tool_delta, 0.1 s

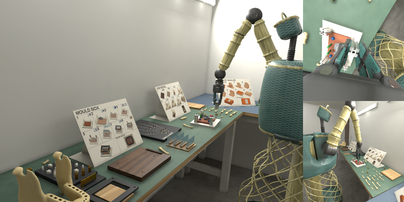R 551 462 2059, 0 100 0, 90 0 -44, 23. Base. Camera 1487, 1 22 97, 100 -4 0

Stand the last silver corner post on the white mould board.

R500501505500500500477 B500500500
